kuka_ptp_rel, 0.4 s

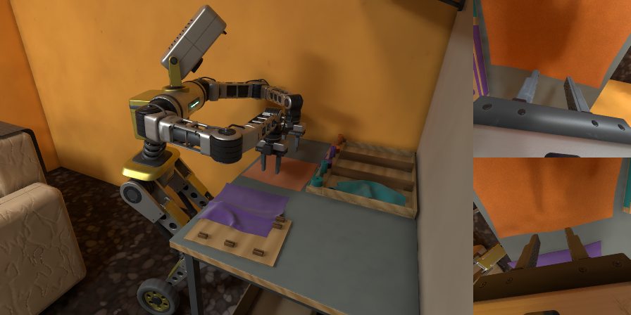R joints 87 23 -88 99 87 -91 0, 422 -48 799, 0 0 -100, 97 -25 0, 45. L joints 84 38 -84 93 86 -92 -49, 477 164 798, 0 0 -100, -97 25 0, 45. Torso joints 267. Base. Camera 536 -1020 1321, -22 87 -44, 97 24 -1

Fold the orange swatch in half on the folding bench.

R: PTP_REL {A1 -1.40, A2 -0.45, A3 -0.84, A4 -0.42, A5 -1.49, A6 1.19, A7 0.09}
L: PTP_REL {A1 -1.15, A2 -0.12, A3 -0.44, A4 -0.03, A5 -0.98, A6 1.07, A7 0.11}
